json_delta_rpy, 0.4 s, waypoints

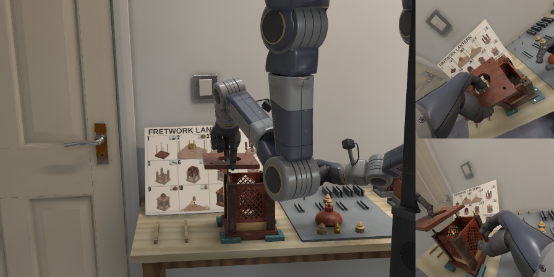R 367 -69 146, 51 71 -49, 86 -46 22, 15, tips 15 32 124, 23 61 126, 6 62 126, -10 40 66, -22 39 60. L 433 112 221, 0 0 -100, -88 48 0, 35, tips 15 -21 124, 24 -71 126, 6 -71 125, -10 -43 56, -22 -42 51. Base. Camera -662 887 581, 82 -53 -21, -54 -84 -3

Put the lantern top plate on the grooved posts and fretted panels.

{"right": {"position": {"x": 0.5, "y": -0.5, "z": 0.3}, "thumb": {"thumb_x": -0.1, "thumb_y": 0.0, "thumb_z": 0.0}, "index": {"index_x": 0.0, "index_y": 0.1, "index_z": 0.0}, "middle": {"middle_x": 0.0, "middle_y": 0.1, "middle_z": 0.0}, "little": {"little_x": 0.3, "little_y": -0.1, "little_z": 0.0}}, "left": {"position": {"x": -14.7, "y": -54.5, "z": -14.2}, "rotation": {"roll": -0.1, "pitch": 0.2, "yaw": -0.9}, "grip": 0.21, "thumb": {"thumb_x": 3.2, "thumb_y": -36.6, "thumb_z": -13.1}, "index": {"index_x": -2.4, "index_y": 19.9, "index_z": -5.6}, "middle": {"middle_x": -0.9, "middle_y": 18.1, "middle_z": -7.1}, "ring": {"ring_x": -0.1, "ring_y": -0.2, "ring_z": -0.1}, "little": {"little_x": 0.4, "little_y": 0.0, "little_z": -0.1}}, "base": {"forward": -0.1, "left": 0.0, "turn_left": 0.0}}
